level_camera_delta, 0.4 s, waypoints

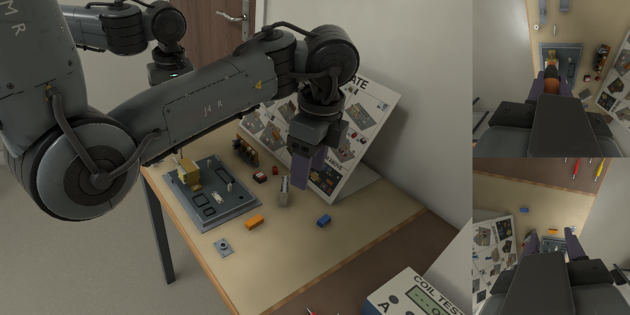R 126 397 450, 0 100 0, -61 0 -79, 52. L -140 429 690, 0 100 -1, 92 1 38, 28. Base. Camera 630, 0 63 78, 100 0 0

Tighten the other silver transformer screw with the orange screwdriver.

R500500500 L497504502501582500472 B500500500
